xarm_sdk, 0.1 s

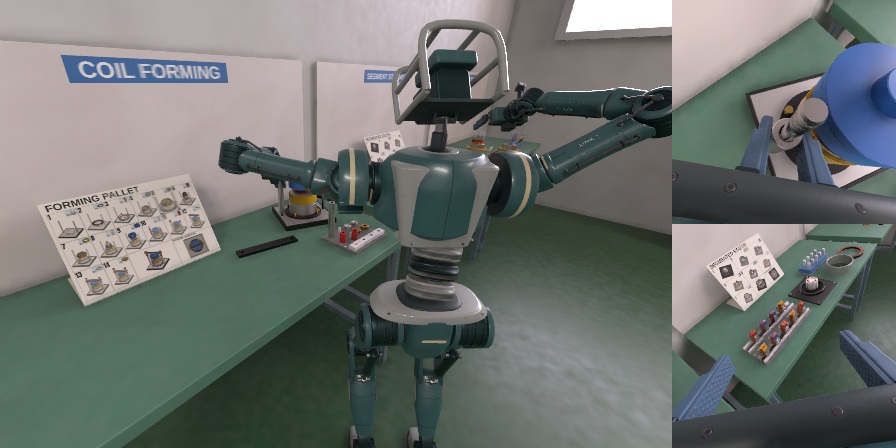R 403 -321 444, 88 0 -47, 1 -100 0, 110. L 536 480 168, 65 -7 -76, -11 -99 0, 24. Base. Camera -742 275 599, 90 -3 -43, -2 -100 2
right.set_servo_cartesian([402.7, -320.6, 444.1, 179.8, -62.2, 0.5])
right.set_gripper_position(850)
left.set_servo_cartesian([536.4, 479.8, 168.2, -179.9, -40.5, -6.5])
left.set_gripper_position(189)
base.move(0.0, 0.0, 0.0)

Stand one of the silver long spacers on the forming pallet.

right.set_servo_cartesian([402.6, -320.7, 444.4, 179.8, -62.3, 0.5])
left.set_servo_cartesian([537.0, 480.6, 154.2, -179.9, -40.5, -6.4])
left.set_gripper_position(0)
